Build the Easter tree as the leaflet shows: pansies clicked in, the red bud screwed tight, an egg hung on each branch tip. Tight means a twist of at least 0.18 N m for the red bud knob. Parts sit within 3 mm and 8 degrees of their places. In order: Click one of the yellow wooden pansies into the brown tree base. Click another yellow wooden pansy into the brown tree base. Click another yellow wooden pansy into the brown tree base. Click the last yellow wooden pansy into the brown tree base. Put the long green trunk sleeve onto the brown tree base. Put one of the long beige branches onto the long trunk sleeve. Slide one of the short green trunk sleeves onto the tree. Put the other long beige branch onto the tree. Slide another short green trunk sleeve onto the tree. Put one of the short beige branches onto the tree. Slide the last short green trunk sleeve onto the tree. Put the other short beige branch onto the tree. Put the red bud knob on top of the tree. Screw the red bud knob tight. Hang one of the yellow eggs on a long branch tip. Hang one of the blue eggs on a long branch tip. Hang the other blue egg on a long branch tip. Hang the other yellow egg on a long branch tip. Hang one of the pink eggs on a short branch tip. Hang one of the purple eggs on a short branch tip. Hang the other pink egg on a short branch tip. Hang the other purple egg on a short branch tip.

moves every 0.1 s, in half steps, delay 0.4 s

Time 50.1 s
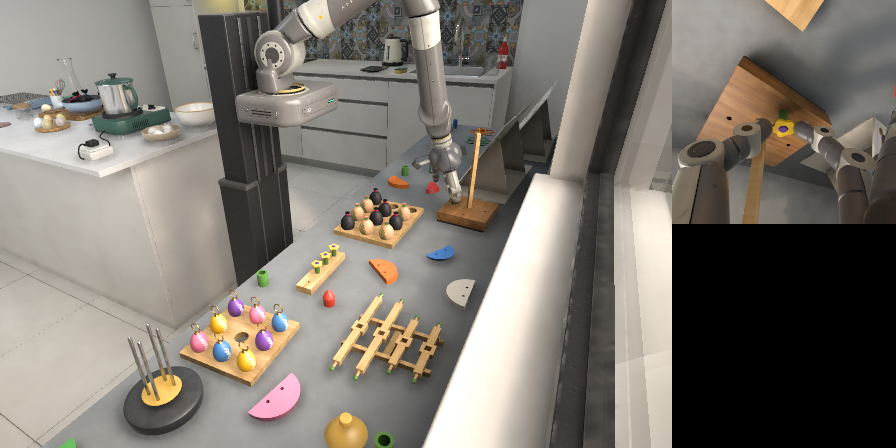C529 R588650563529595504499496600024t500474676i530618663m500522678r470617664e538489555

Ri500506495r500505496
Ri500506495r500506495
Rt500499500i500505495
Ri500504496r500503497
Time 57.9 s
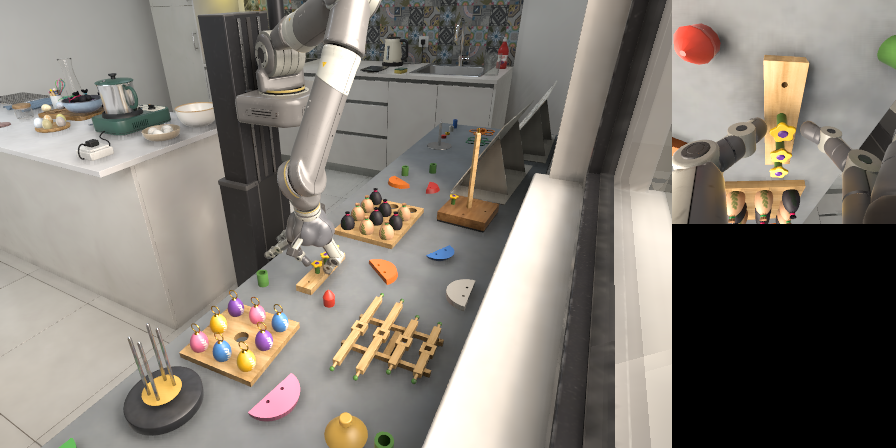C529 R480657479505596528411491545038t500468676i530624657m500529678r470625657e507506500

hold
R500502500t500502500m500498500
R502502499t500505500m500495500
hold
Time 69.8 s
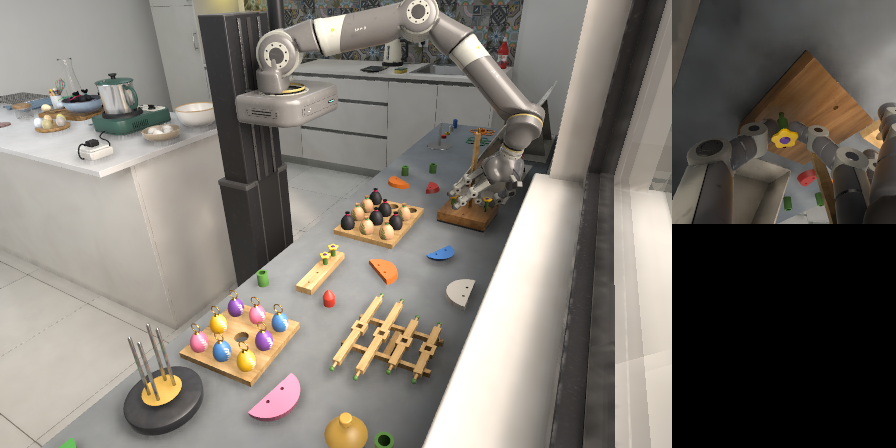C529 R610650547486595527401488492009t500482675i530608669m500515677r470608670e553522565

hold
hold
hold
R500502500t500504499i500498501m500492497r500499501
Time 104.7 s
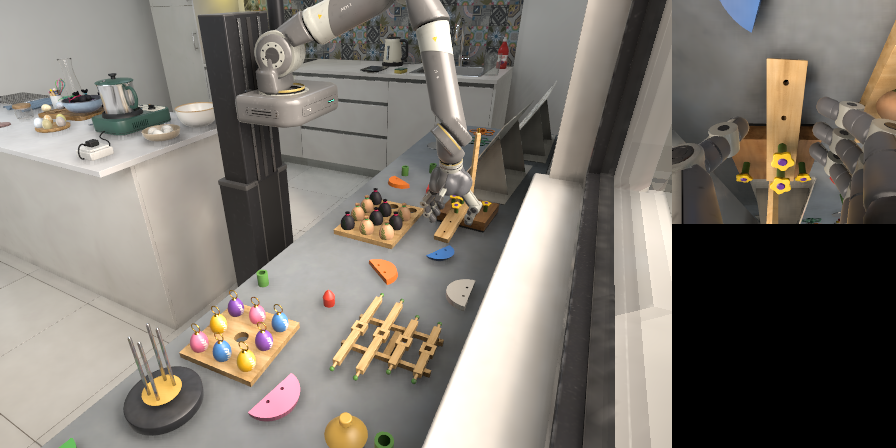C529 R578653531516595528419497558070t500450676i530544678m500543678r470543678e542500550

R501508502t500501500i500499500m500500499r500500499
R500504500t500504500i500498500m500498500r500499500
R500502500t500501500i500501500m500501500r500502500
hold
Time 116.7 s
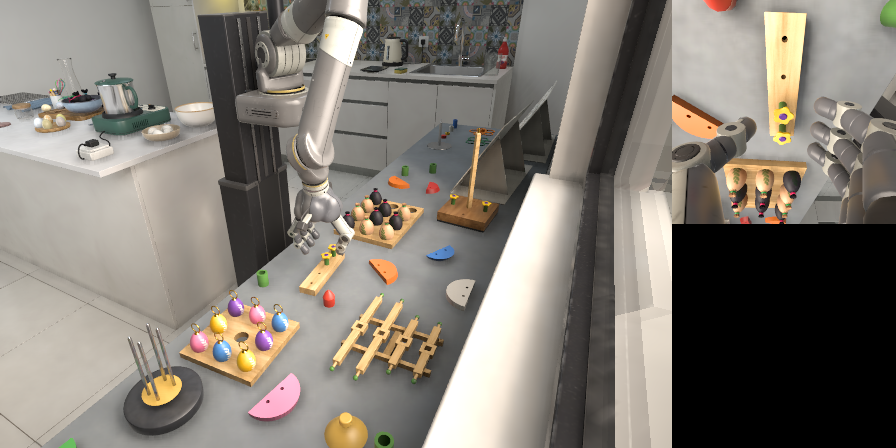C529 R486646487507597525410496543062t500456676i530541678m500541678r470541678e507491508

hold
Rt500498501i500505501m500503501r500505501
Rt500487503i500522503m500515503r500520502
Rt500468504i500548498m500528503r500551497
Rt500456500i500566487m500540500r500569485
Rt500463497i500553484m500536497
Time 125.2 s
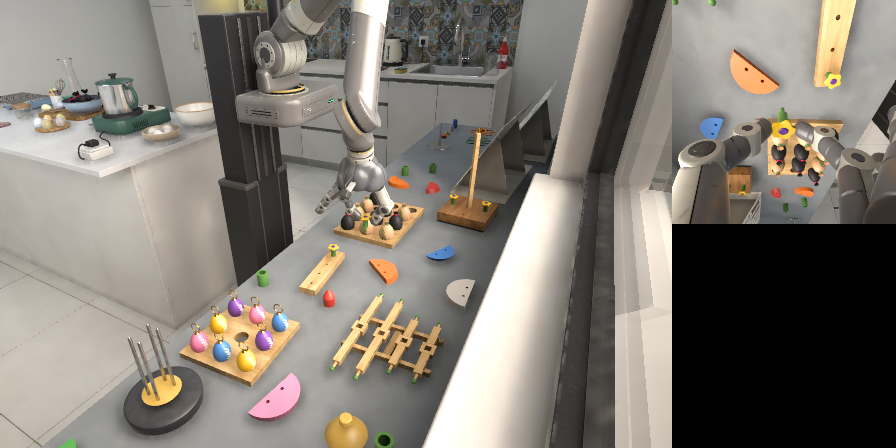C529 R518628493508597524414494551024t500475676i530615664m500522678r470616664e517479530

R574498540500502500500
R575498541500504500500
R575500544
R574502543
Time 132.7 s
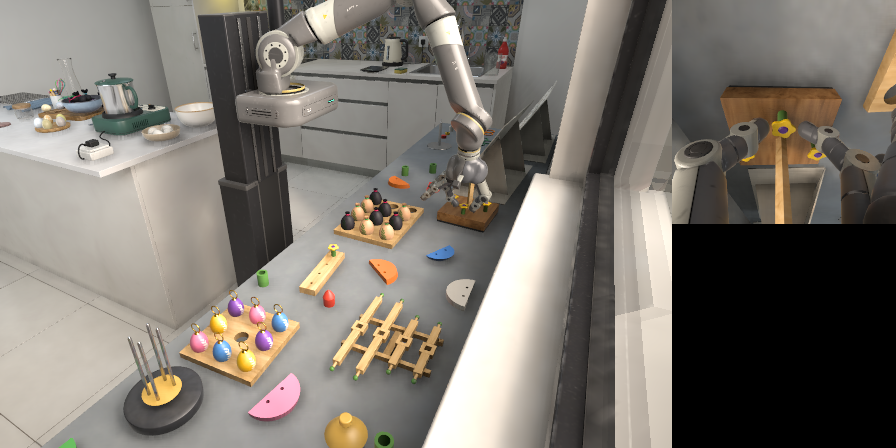C529 R591650544510597524418494558032t500471676i530620661m500527678r470621660e545500564

Rr500501499
R500494500
R500488500
R499482498
R499480498
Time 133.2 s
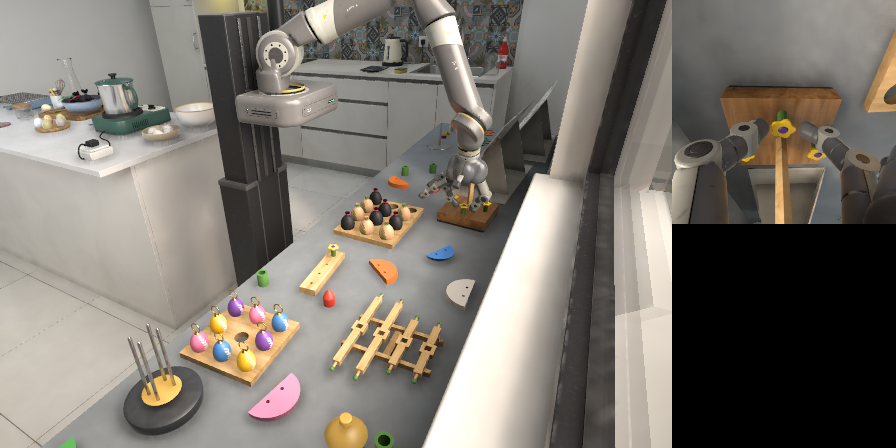C529 R591650544510597524418494558033t500471676i530624657m500527678r470624657e545500564

R500480500
R498482501
R498488501
hold
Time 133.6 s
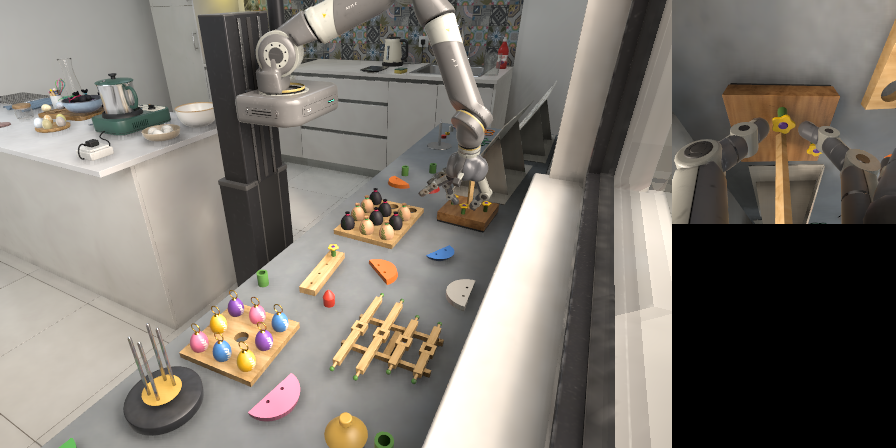C529 R591647544511597524418495558033t500471676i530624657m500527678r470624657e544497565

hold
hold
R502500499499502498500t500505500m500495500
R503500498498502497500
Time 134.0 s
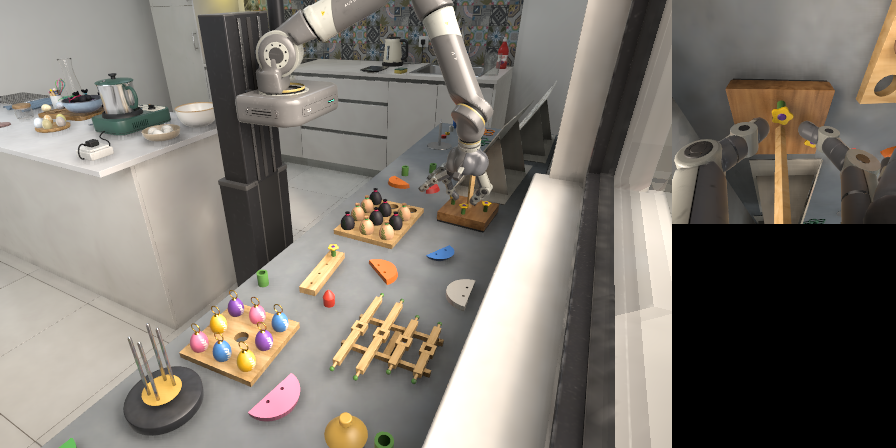C529 R591643544511597524418495558033t500471676i530625657m500527678r470624657e543495565

R505500496495502494500t500505500m500495500
R504500495494504489500t500505500m500495500
R504500495493504488500t500505500m500495500
R504502495492504489500t500505500m500495500
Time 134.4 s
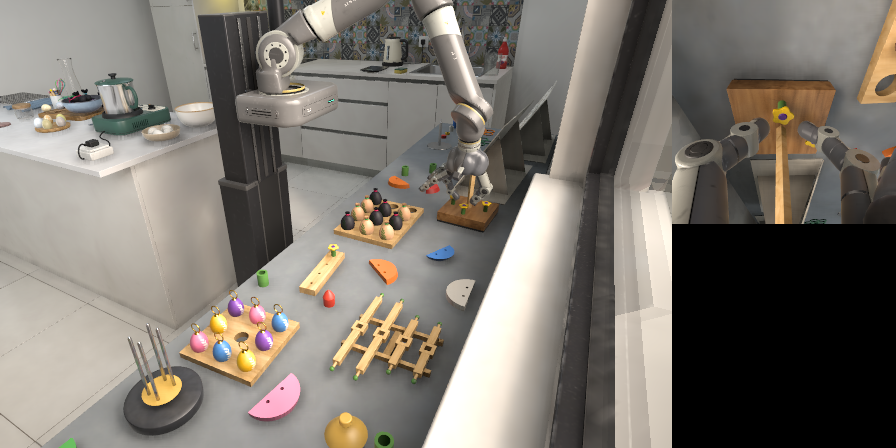C529 R591644544512597523419496558027t500474676i530625657m500524678r470624657e543495566

R502506496t500505500m500495500
R502508499t500505500m500495500
R500506500t500505500m500495500
R498504501t500505500m500495500
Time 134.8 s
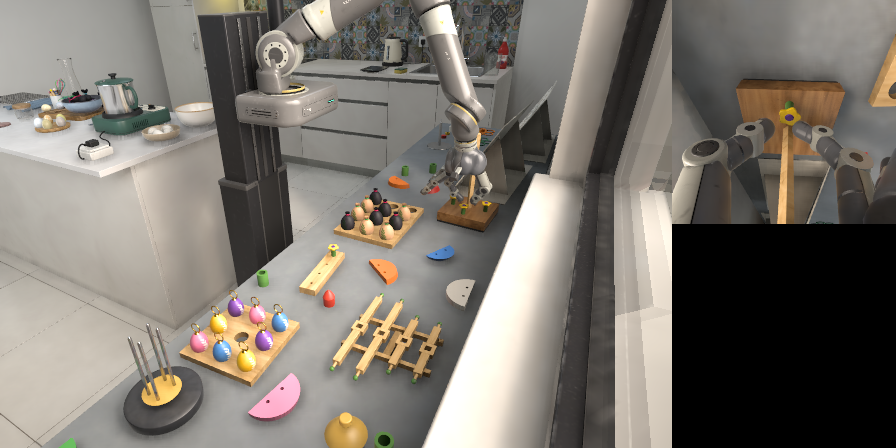C529 R593644542520596518421506561016t500479676i530625657m500519678r470624657e541492564

R498504501t500505500m500495500
R500506500t500505500m500494500
R500506500t500505500m500495500
R500508500t500502499m500497499
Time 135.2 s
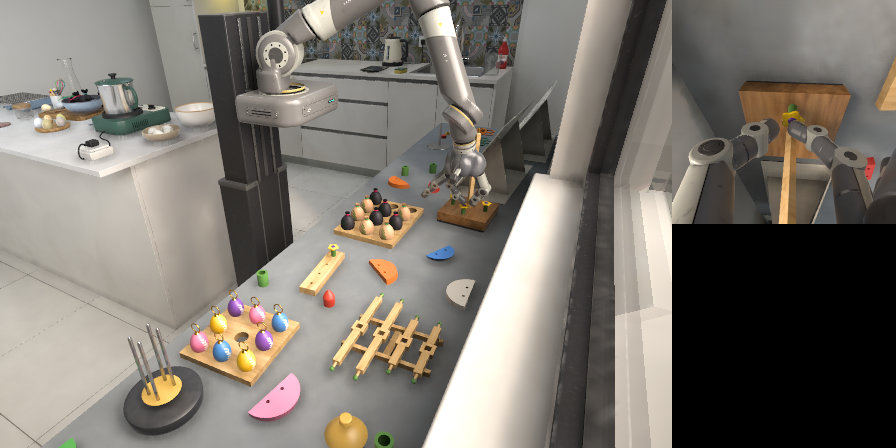C529 R593645542521596517421506561004t500485676i530625657m500512678r470624657e541493564

R502510499t500507497i500495504m500489495r500496504
R503512498t500513494i500493506m500481491r500493506
Rt500516493i500493506m500477489r500493506
R502508499499500498500t500515493i500492506r500492506
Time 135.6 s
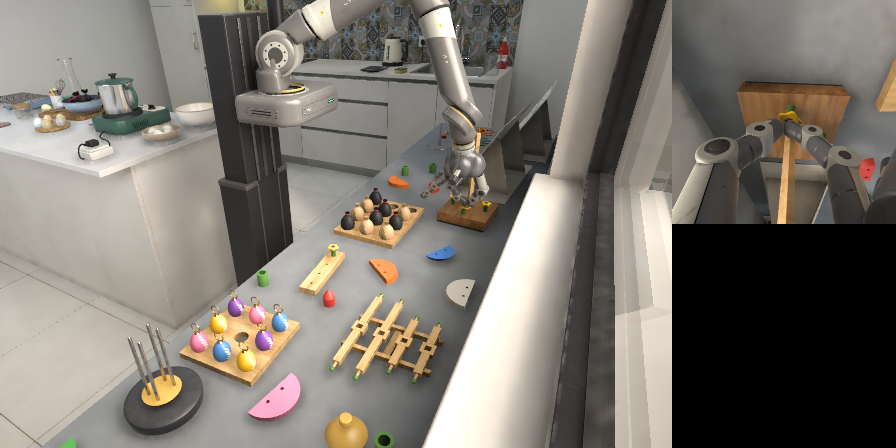C529 R593646543521596517421506561000t500488676i530625657m500508678r470624657e542493564

Ri500492506r500492506
Ri500492506r500492506
Ri500492505r500492505
Ri500492505r500492505
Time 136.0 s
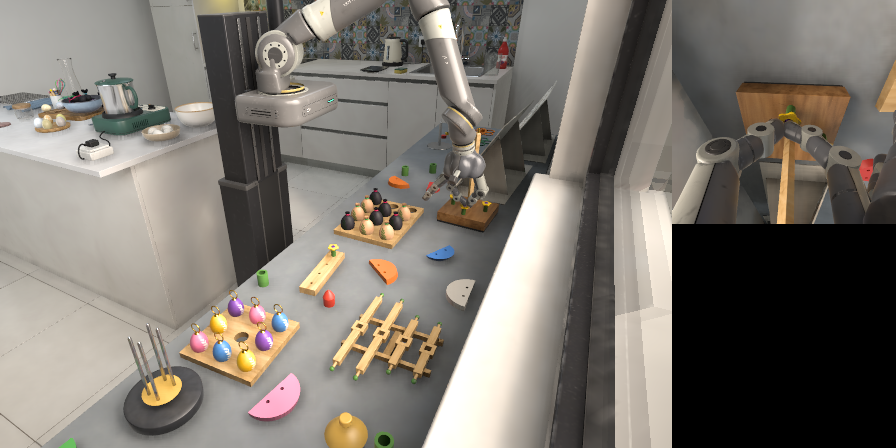C529 R593646543521596517421507560000t500490675i530617663m500507676r470617663e542494563

Ri500492505r500492505
R502510496i500492505r500492505
R500512497i500492504r500493504
R502514499r500496502
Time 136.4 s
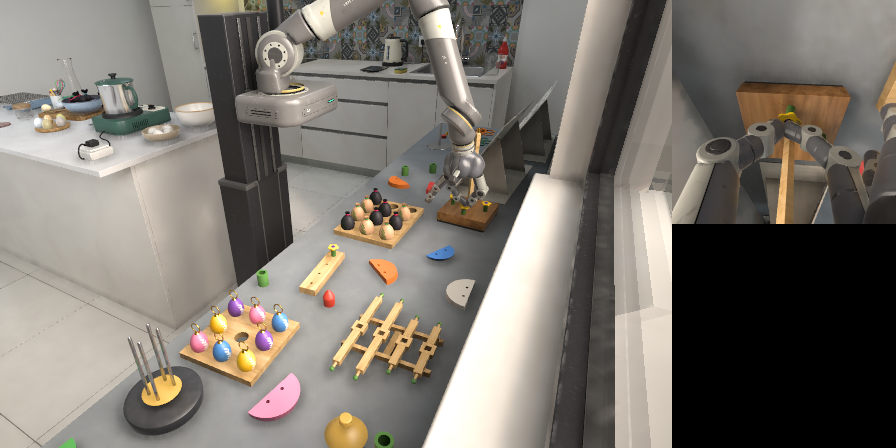C529 R593646543521596517421507560000t500490675i530607670m500507676r470607670e542494563

hold
R500514497i500497501r500498500
Ri500497501r500498501
Rr500497501
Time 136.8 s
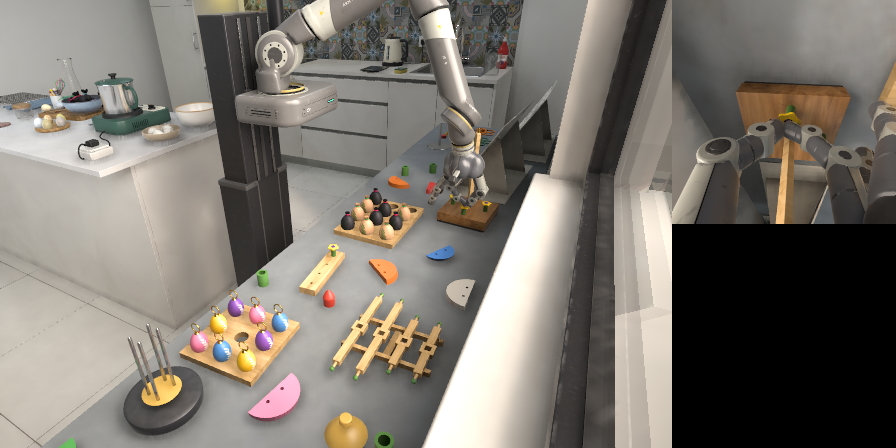C529 R592646543521596517421507560000t500490675i530597675m500507676r470599675e542494563

Rr500497501
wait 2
R502510499
R500504497
R500500497
R500496497
hold
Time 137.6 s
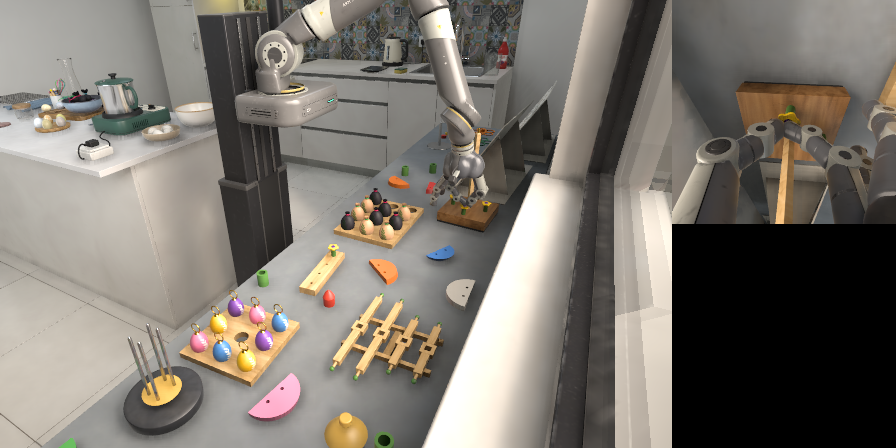C529 R592646543521596517421507560000t500490675i530594676m500507676r470594676e542494563

R500498500
hold
hold
R498500501501500502500
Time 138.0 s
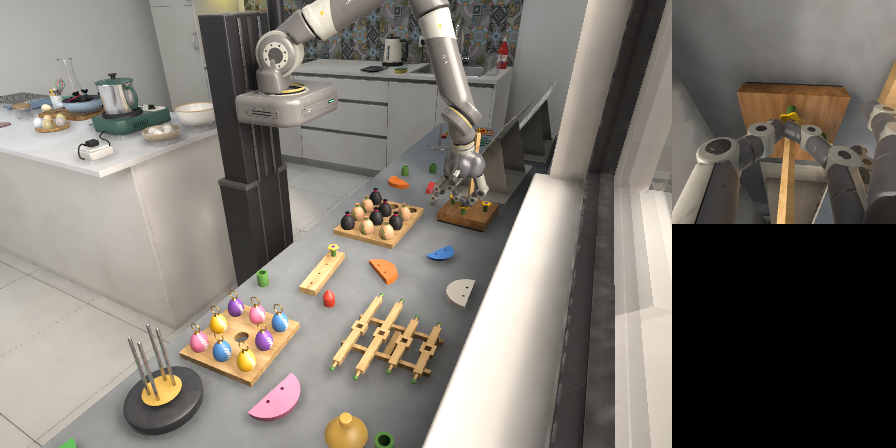C529 R592646542521596517421507561000t500490675i530594676m500507677r470594676e541493563

R498500501504498505500t500506496i500508496m500488493r500508496
R498502504506496508500t500491499i500517491m500507499r500517491
R495504506508496511500t500484500i500523486m500519501r500525484
R495510504507498510500t500483501m500521502
R494516499505498506500t500485501i500514490r500514490
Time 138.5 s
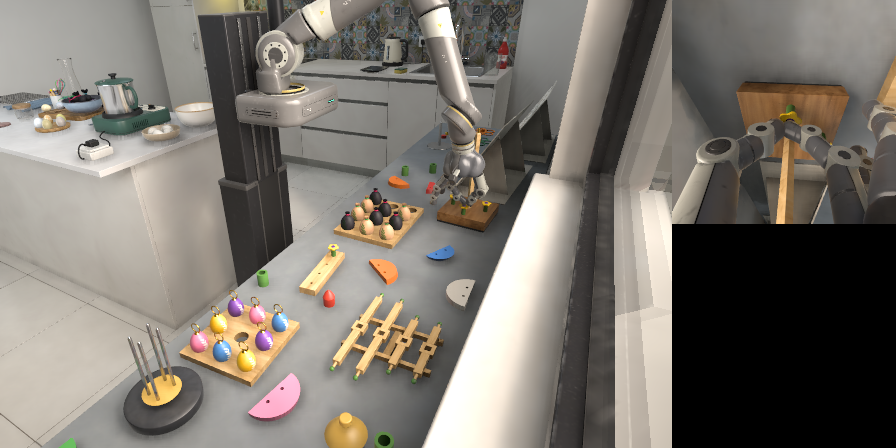C529 R592646543520596518420505560000t500490675i530595676m500507677r470595676e542493564

R497518500502498503500i500509493r500507495
R500514500501500502500i500507495r500505496
R501510502
hold
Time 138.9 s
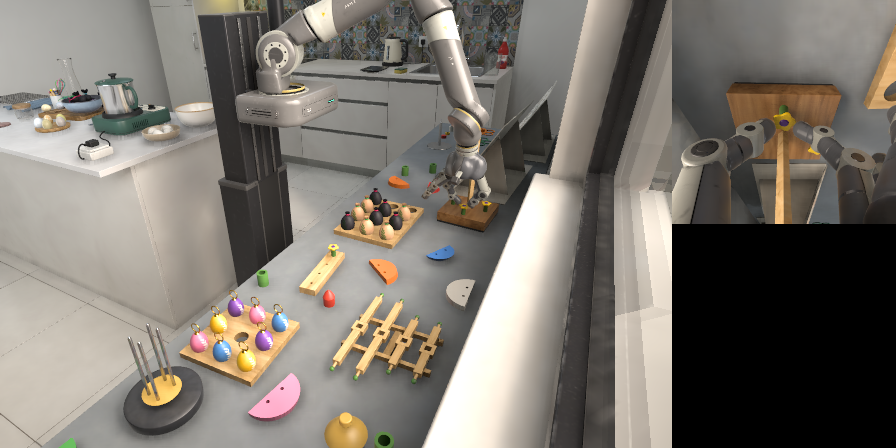C529 R591648543512596523419496558031t500473676i530620661m500527678r470622659e544497564

hold
R500500500
hold
hold
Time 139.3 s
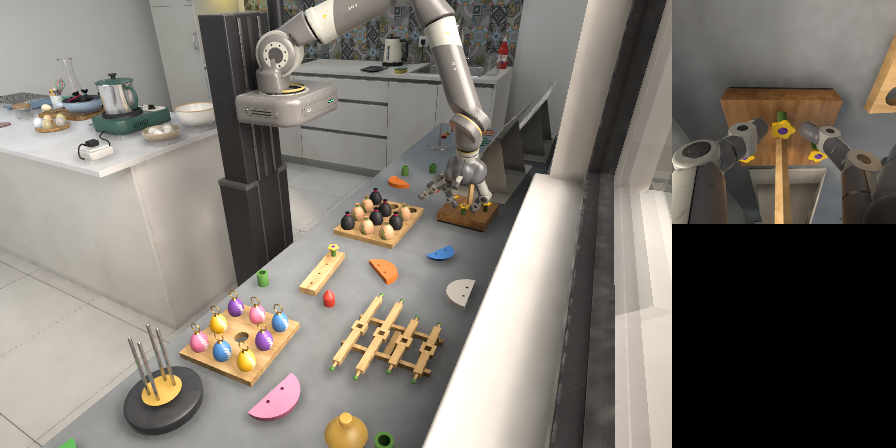C529 R591650544512596524419496558035t500469676i530625657m500528678r470625657e545499564

Rt500504500m500495500
hold
Rt500504500m500495500
Rt500504500m500494500
Rt500504500m500495500
Rt500501500m500495500
Ri500499501m500498499r500499501
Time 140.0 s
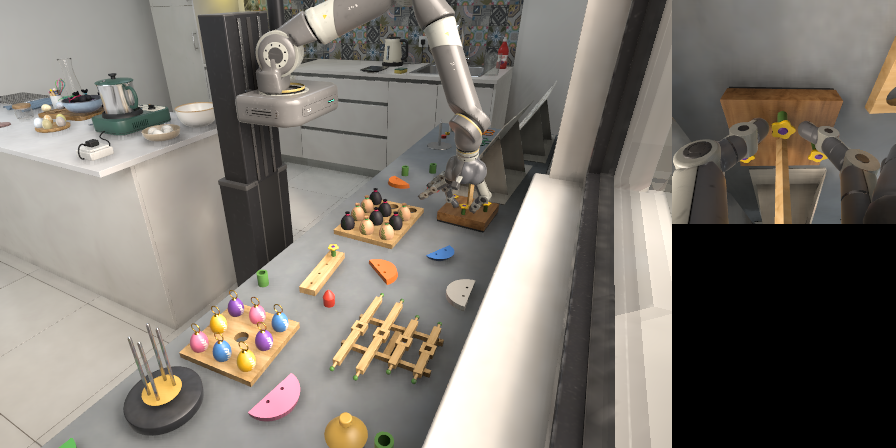C529 R591650544512596524419496558029t500472676i530625657m500524678r470625657e545499564

Ri500498502r500497502
Rm500499499r500497503
Rr500497503
Ri500499501
hold
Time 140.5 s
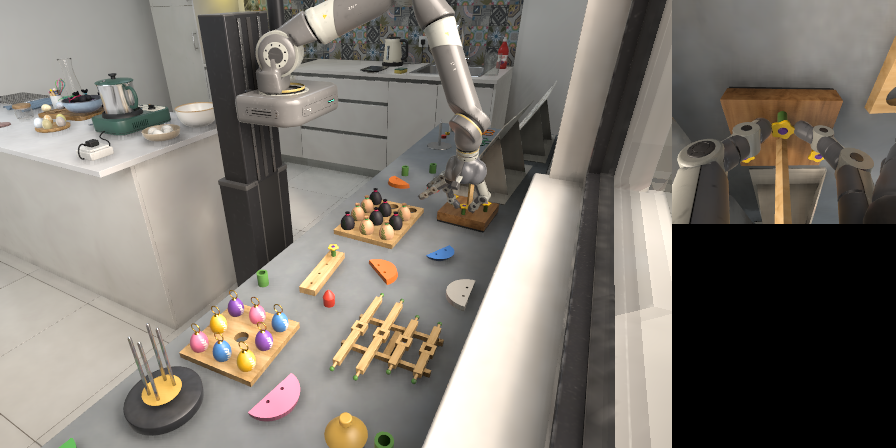C529 R591650544512596524419496558025t500474676i530624657m500521678r470624658e545499564

hold
hold
hold
R500498500
R500496497
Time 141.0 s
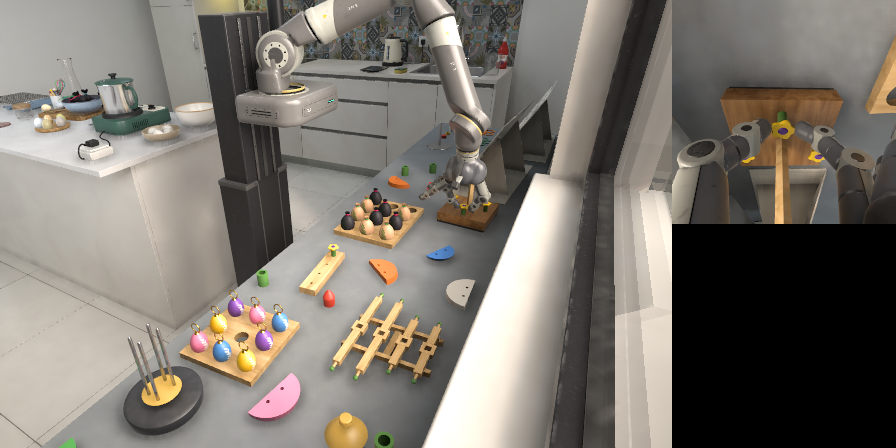C529 R591650544512596524419496558025t500474676i530623659m500522678r470621660e545499563

hold
R499498498
R500498500
hold
Rm500498499
hold
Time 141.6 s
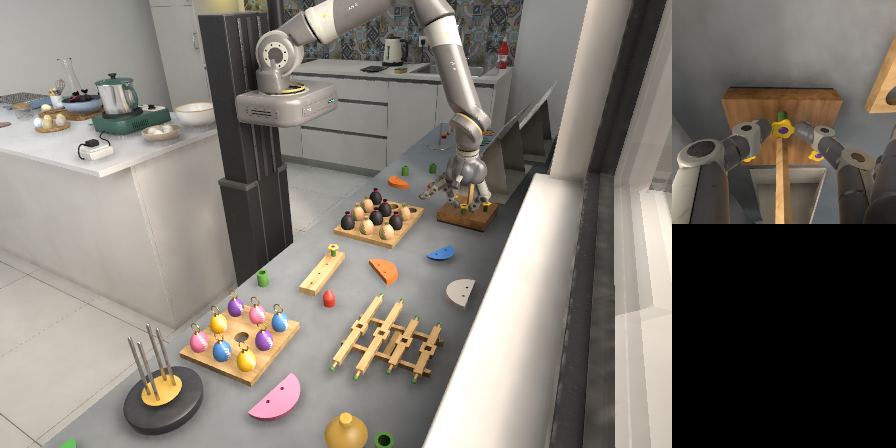C529 R591650544512596524419496558025t500474676i530623659m500522678r470621660e545499563

hold
Rr500501499
Rt500498500i500501499m500502500r500502498
Rt500496500i500502498m500506500r500503497
Rm500507500r500503497
Rt500497500i500503497
Rt500498500
Rm500501500
hold
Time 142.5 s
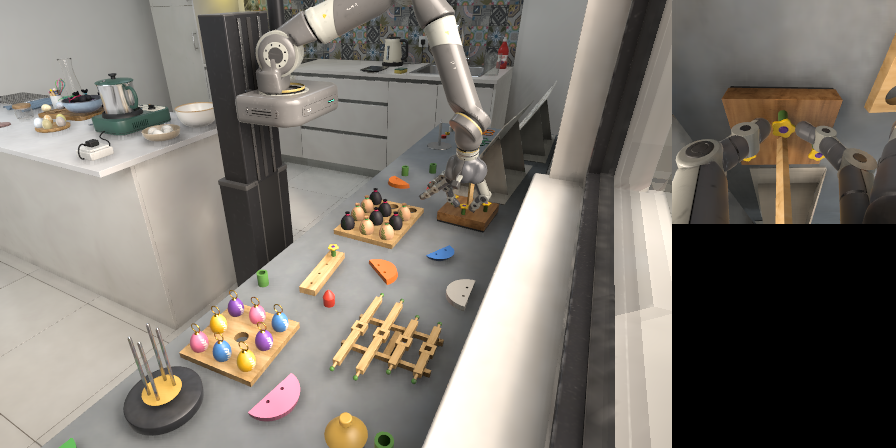C529 R591649544512596524419496558031t500471676i530622659m500526678r470623658e545499564

hold
R499492498
R499484498
R499472496
R495458494
R490444490
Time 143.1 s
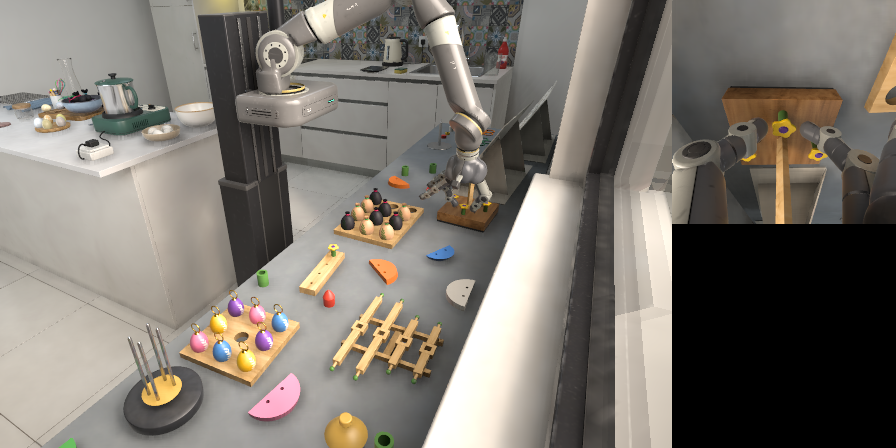C529 R591649543512596524419496558036t500469676i530622659m500529678r470624657e544499564

R482438486
R462442476
R441452464
R428466456
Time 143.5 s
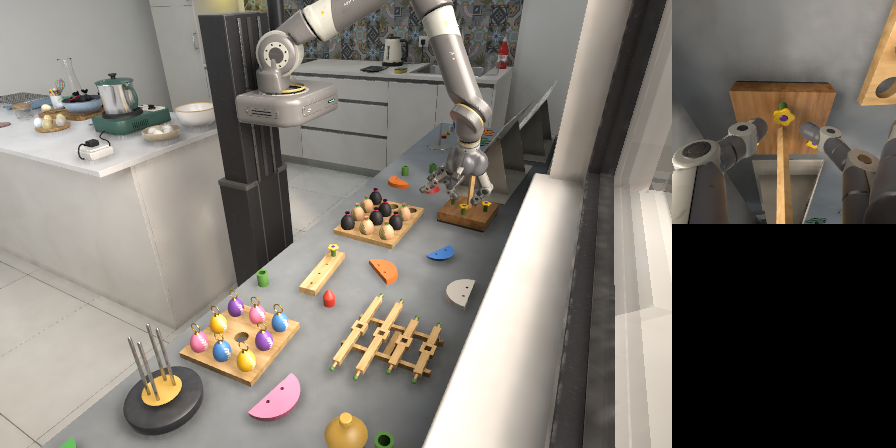C529 R590640542512596523419496558036t500469676i530622659m500529678r470624657e541492565

R421476454
R418480453
R418482453
R416486453501498502500
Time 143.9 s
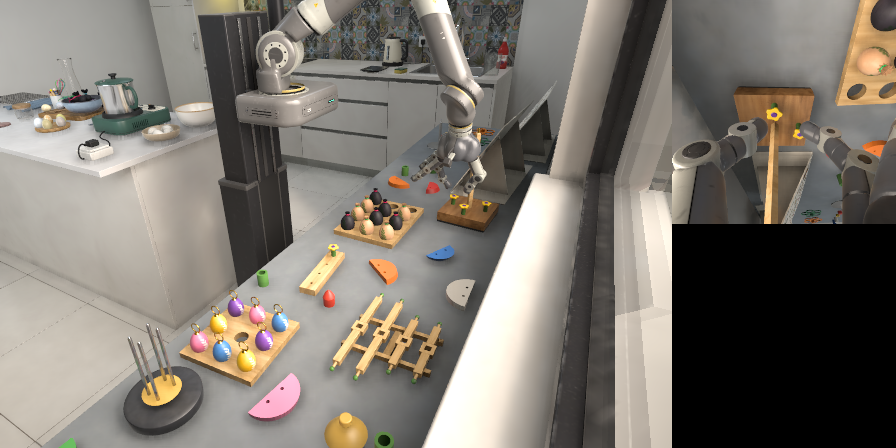C529 R578629535512596523419496558036t500469676i530622659m500529678r470624657e533481562

R414490454
R414492457500496500500
R413494460500496500500
R409500460500496503500
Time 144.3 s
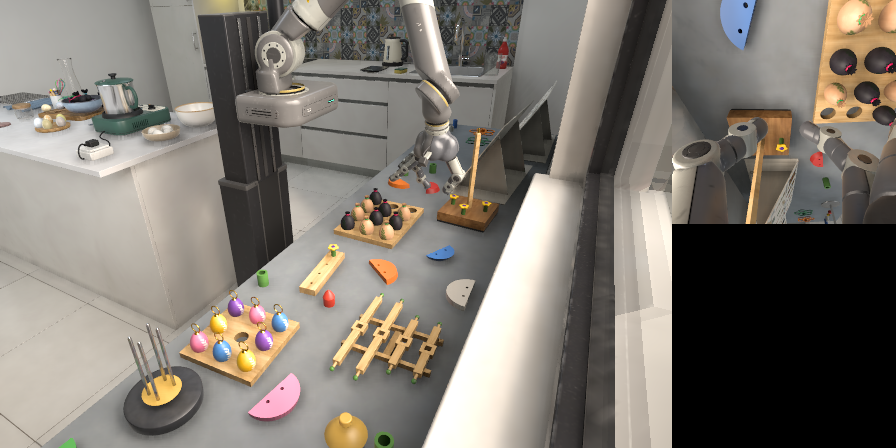C529 R560625525512596524419496558036t500469676i530622659m500529678r470624657e526475555

R406504460500494503500
R408504463500492500500
R408504466500492500500
R409506468501494502500
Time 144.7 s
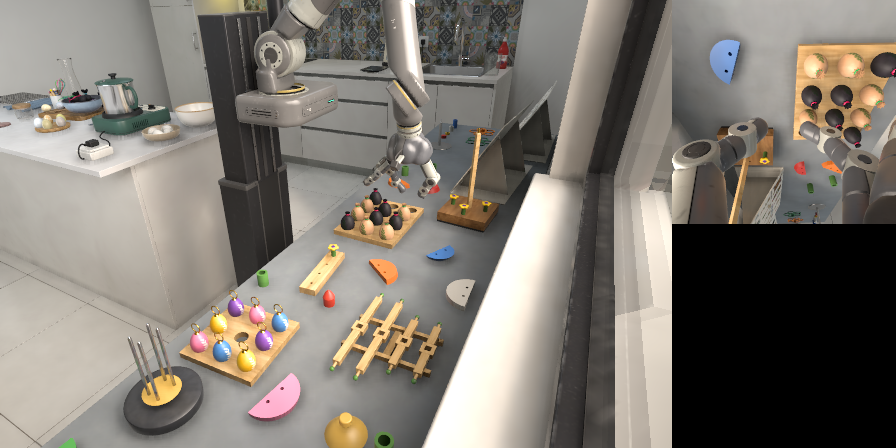C529 R540624516512596524417496556036t500469676i530622659m500529678r470624657e520472548

R412508468500494503500
R411508466500492503500
R409508465500492500500
R412512468500494500500
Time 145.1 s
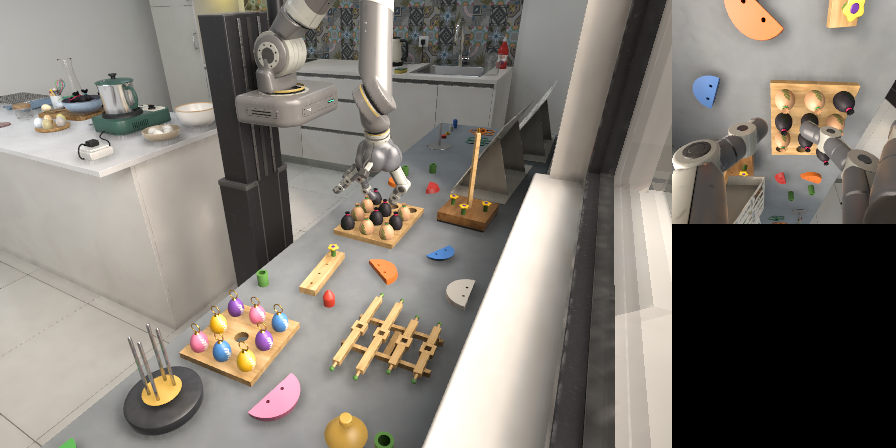C529 R520625509511596525414496551036t500469676i530622659m500529678r470624657e515472539

R419520471500494503500
R439536478500494503500
R462552486
R484556492
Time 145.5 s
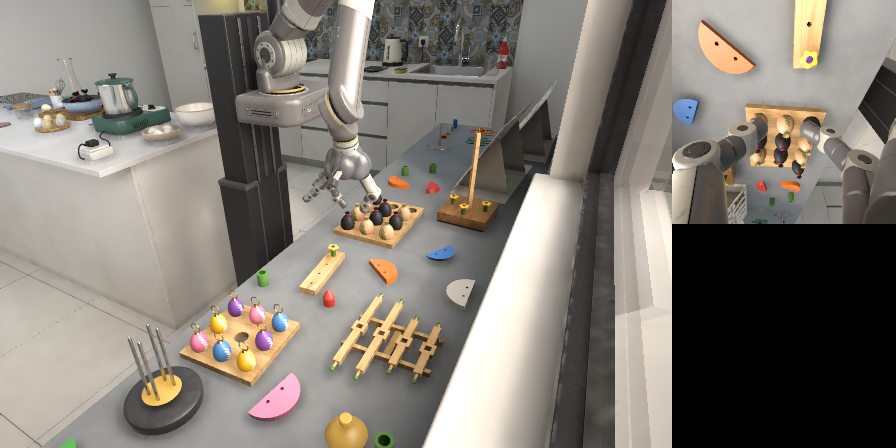C529 R500627501509596525411496546036t500469676i530622659m500529678r470624657e509474529

R496552498
R500542500
R500532500
R500522500
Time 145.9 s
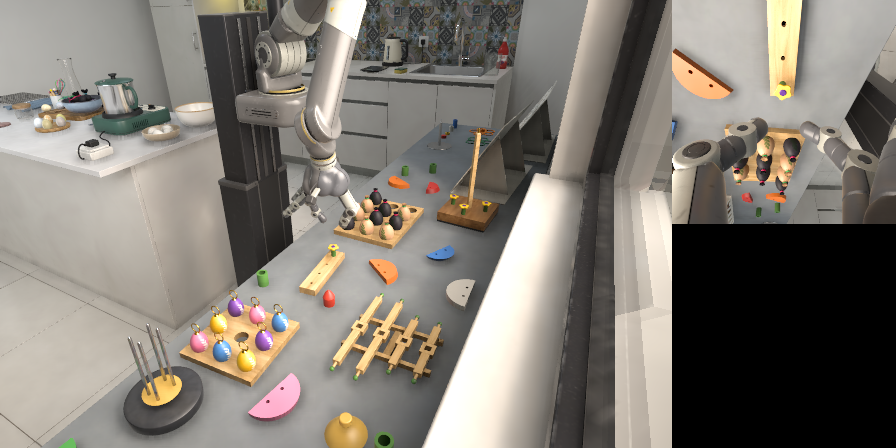C529 R490638498508596526410495543036t500469676i530622659m500529678r470624657e509482518

R500514500
hold
R500500500
R500500500
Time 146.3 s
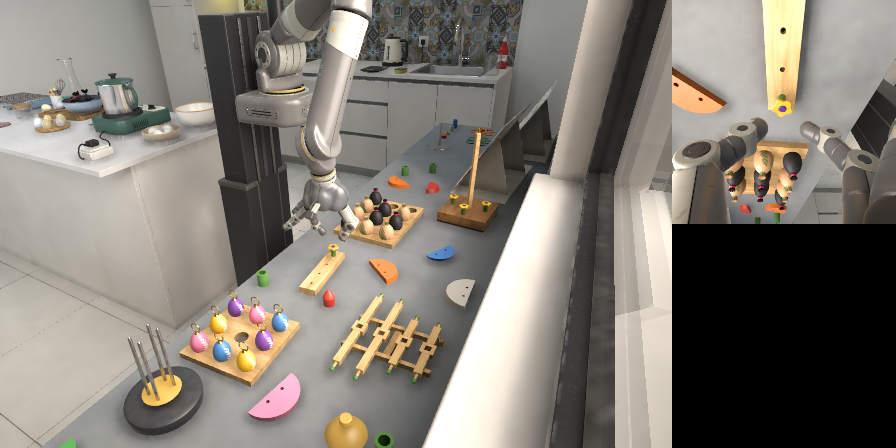C529 R490645498507596526410495543036t500469676i530622659m500529678r470624657e510488513

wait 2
R500502500500498500500
R500504500500494500500
R500508500500490500500
R500512500500486500500
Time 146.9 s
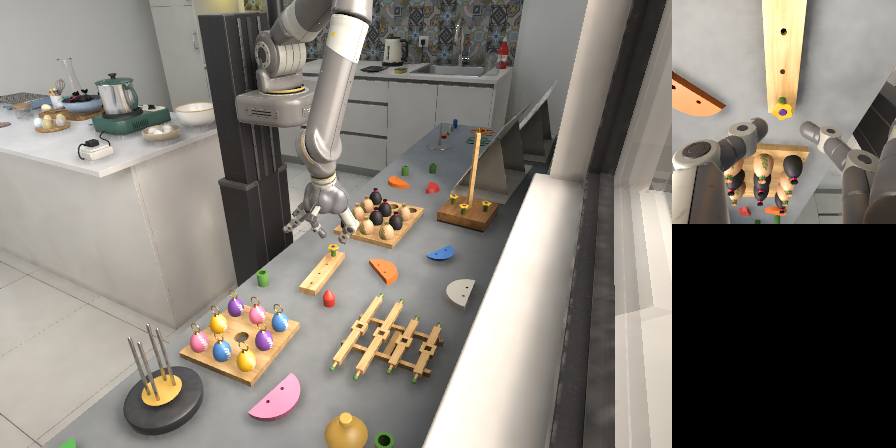C529 R490646498507596525410495544036t500469676i530622659m500529678r470624657e510489512

R501516502500484500500
R501518502500484500500
R501518502500490500500
R502518499500494500500
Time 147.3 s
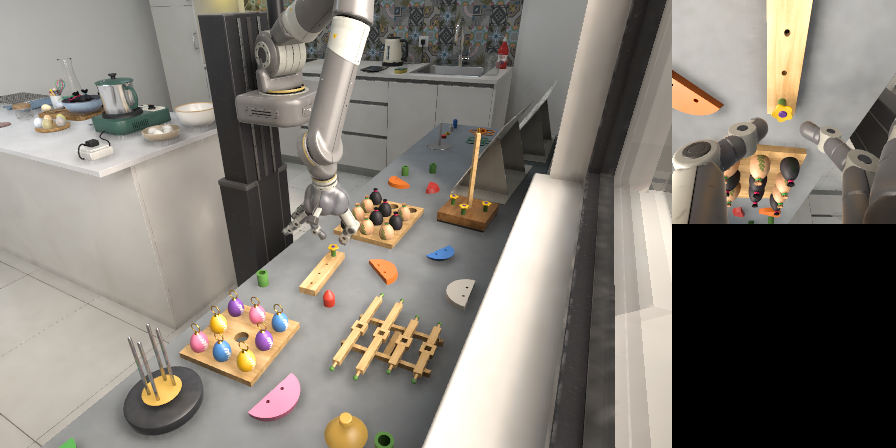C529 R490648498506596526407495537036t500469676i530622659m500529678r470624657e511491512

R502516499
R500512500
R500510500
R500508500
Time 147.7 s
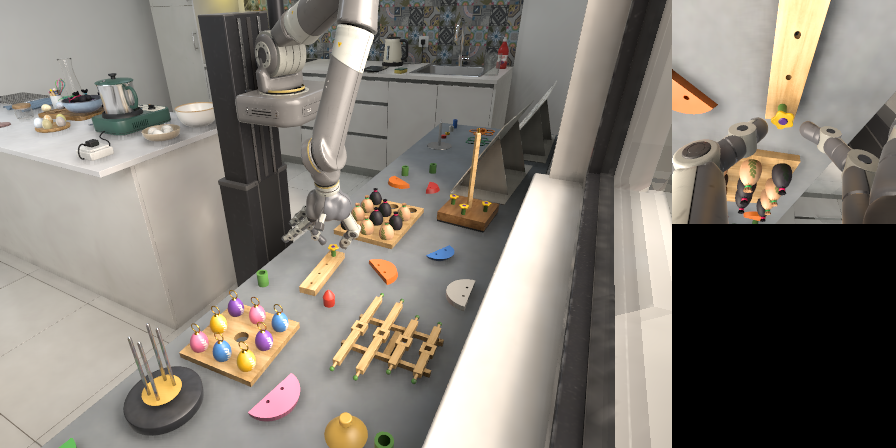C529 R491652498503596527404496528036t500469676i530622659m500529678r470624657e512494511

R500506500
hold
hold
R500500500
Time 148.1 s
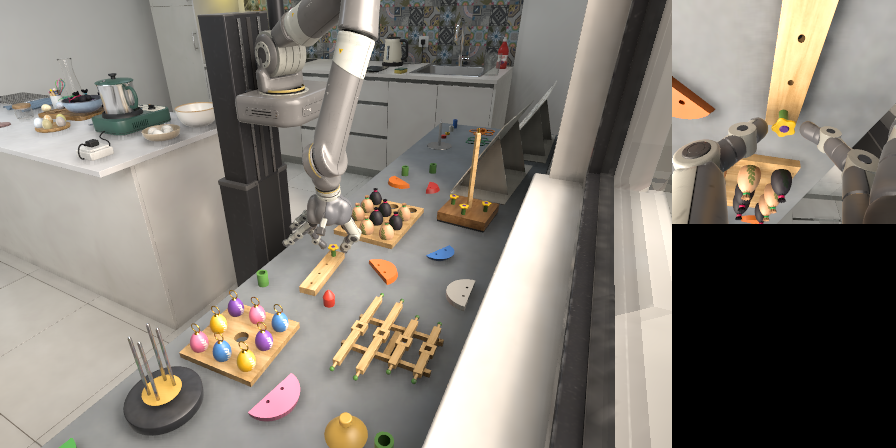C529 R491655498503596527404495528036t500469676i530622659m500529678r470624657e512496509

hold
hold
R498500501
R498502501
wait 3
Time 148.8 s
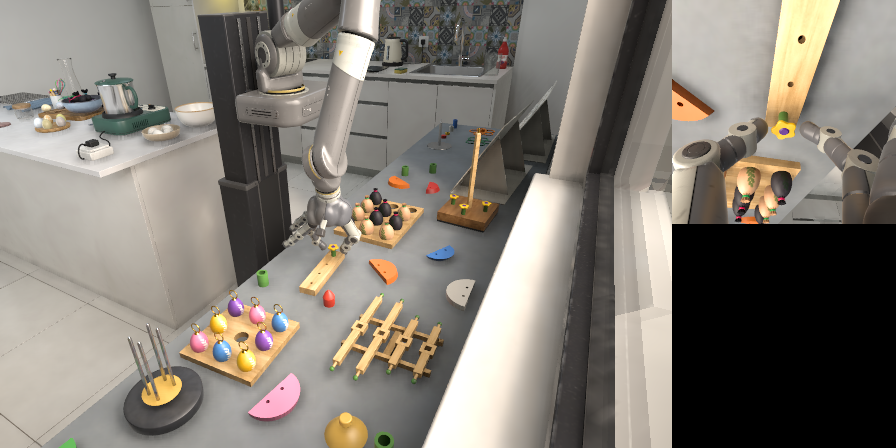C529 R491655498503596526404495528036t500469676i530622659m500529678r470624657e512497509

Rt500505500i500503498m500495500
hold
Rt500505500m500495500
Rt500505500m500495500
Rt500505500m500495500
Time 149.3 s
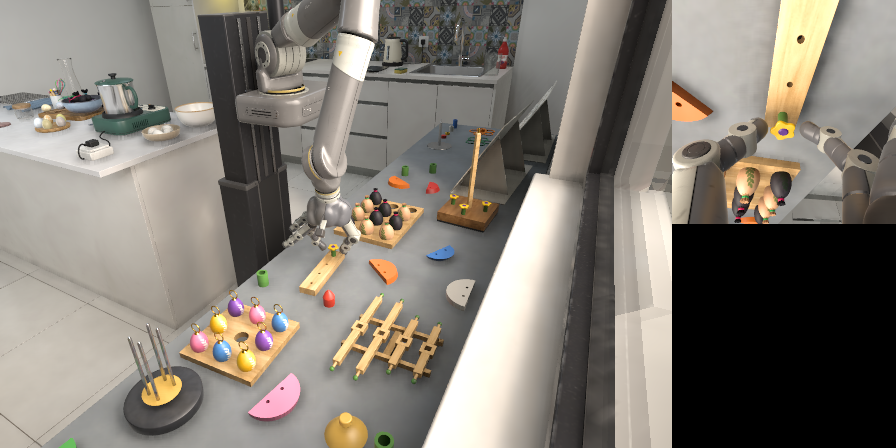C529 R490655498503596526404495528035t500470676i530623659m500528678r470624657e512497509

Rt500505500m500495500
Rt500501500i500499501m500497499r500499501
Rt500501499i500496504r500496504
Ri500494505r500495505
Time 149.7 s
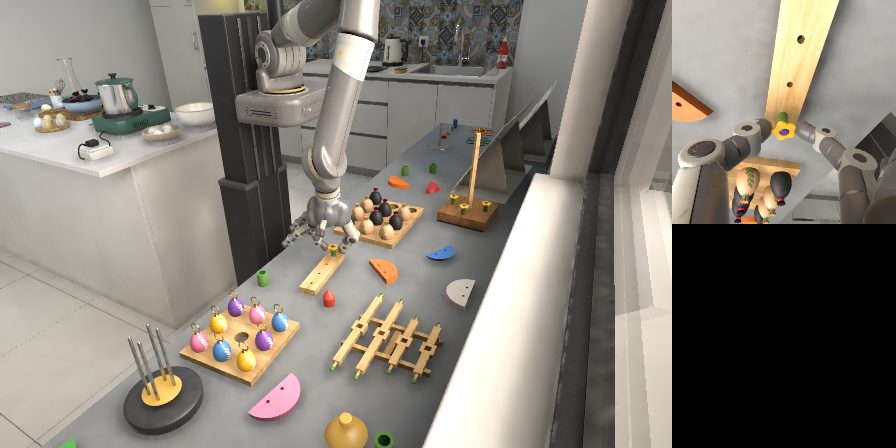C529 R490655498503596526404495528024t500475676i530624657m500523678r470624657e512497509

Ri500494505r500493505
Ri500497502r500497502
Ri500497502
Rr500498501
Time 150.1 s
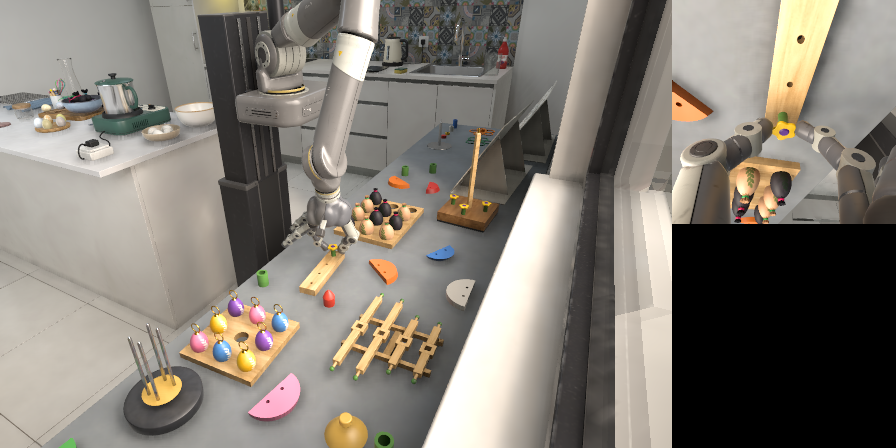C529 R490655498503596526404495528024t500475676i530622660m500522678r470622659e512497509

R500498500
R501496502
R501494502
R500492500
R500492500
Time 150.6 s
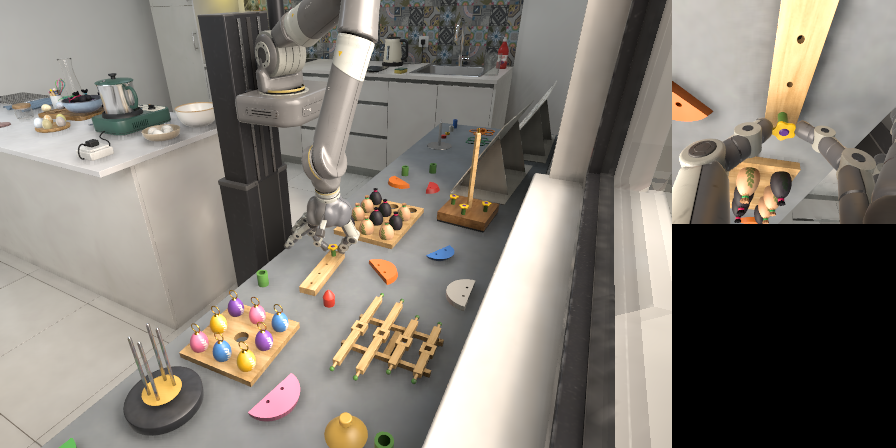C529 R490655498503596526404495528024t500475676i530617663m500522678r470617663e512497509

R500490500
R498488501
R498486501
R498486501
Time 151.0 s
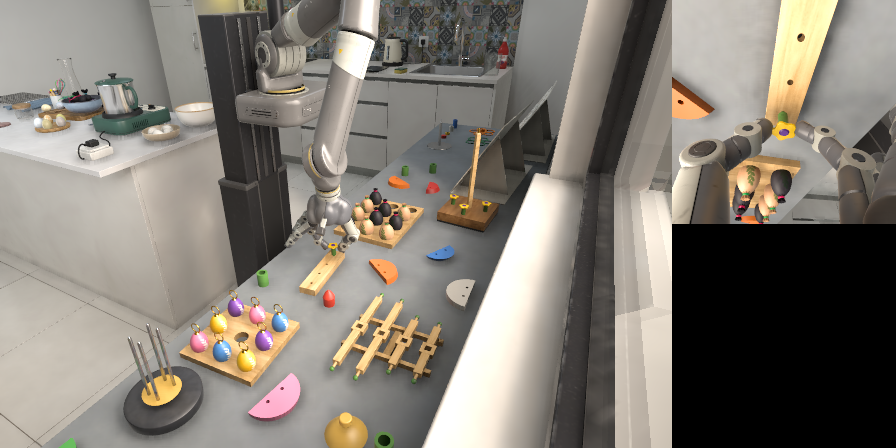C529 R491654498503596526404496529024t500475676i530616663m500522678r470615664e512495510

R500488500
R500492500
hold
hold
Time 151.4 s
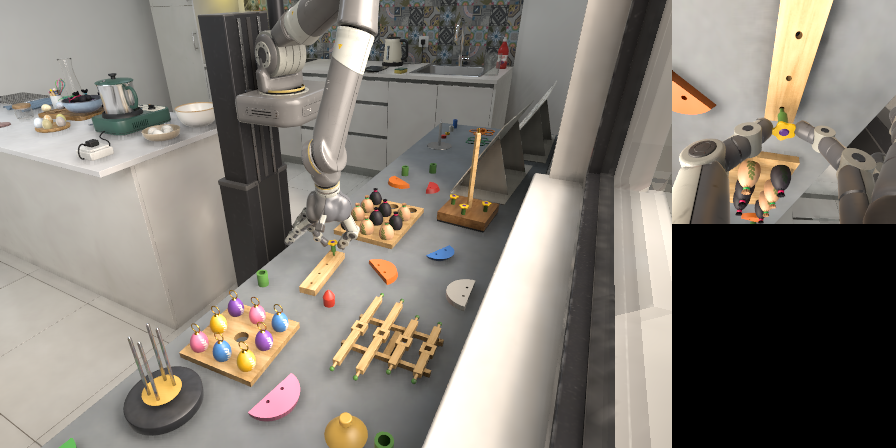C529 R490651498503596526404496529024t500475676i530616663m500522678r470615664e512493511

hold
R500494500500502500500
R500484500500504500500
R501472502501506502500
